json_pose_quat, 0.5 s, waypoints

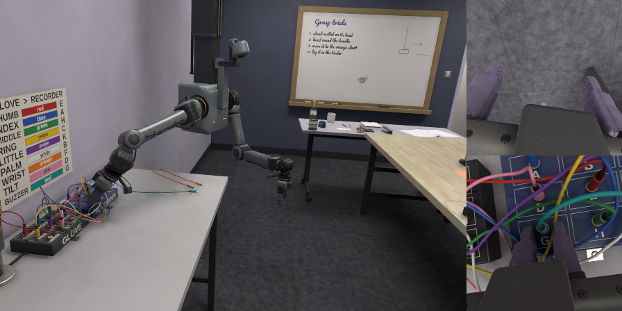R 10 -884 860, -54 -18 -82, -32 95 1, 23. L 489 49 614, 0 0 -100, 0 -100 0, 94. Base. Camera 992 -1809 1436, -39 88 -29, 91 42 5
{"right": {"position": [0.010, -0.884, 0.860], "rotation": [0.297, 0.158, -0.941, 0.043], "gripper": 0.023}, "left": {"position": [0.489, 0.049, 0.614], "rotation": [0.000, 1.000, 0.000, 0.000], "gripper": 0.094}, "base": [0.000, 0.000, 0.000]}

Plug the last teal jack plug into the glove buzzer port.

{"right": {"position": [0.022, -0.873, 0.917], "rotation": [0.287, 0.159, -0.944, 0.042]}}
